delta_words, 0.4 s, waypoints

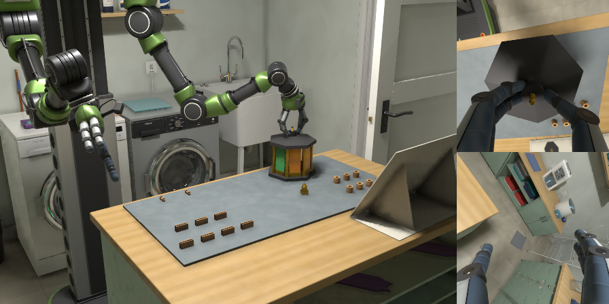R -276 359 1006, 40 59 -70, -6 -74 -67, 126, tips 0 -75 146, 12 74 147, -12 74 147. L 237 539 1812, -2 100 -3, 95 3 32, 27, tips 0 24 145, 12 -20 146, -12 -22 147. Base. Camera 1573, -1 32 95, 100 2 0

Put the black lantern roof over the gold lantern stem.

R right 0i500500500m500500500 L left 1 down 1 near 1 tipaway 0 open 21t500513501i500486500m500488500
